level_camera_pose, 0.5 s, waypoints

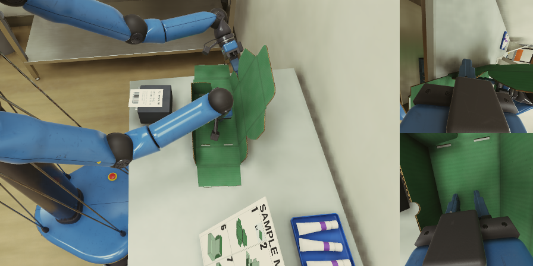R 54 928 624, -3 93 37, 100 0 9, 35. L 155 907 807, 40 57 -72, 2 -79 -62, 0. Base. Camera 1827, 0 86 52, 100 0 0
R513732406497593537600500509035 L539727452540557428502421438000 B500500500

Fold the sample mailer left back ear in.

R514734406497593537600500509035 L527724449540557428502421439000
